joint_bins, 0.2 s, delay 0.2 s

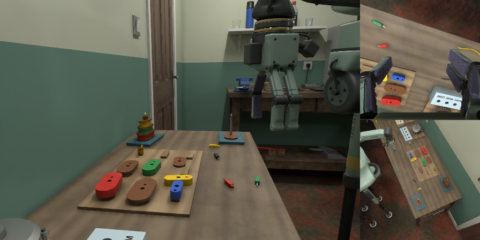R joints -99 107 61 124 59 103 140, 510 176 1003, -1 0 -100, -12 99 0, 95. Torso joints 614. Base. Camera 685 650 1098, -2 -98 -20, -100 2 -1

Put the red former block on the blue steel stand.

154 134 147 110 134 118 89 132 128 128 128 128
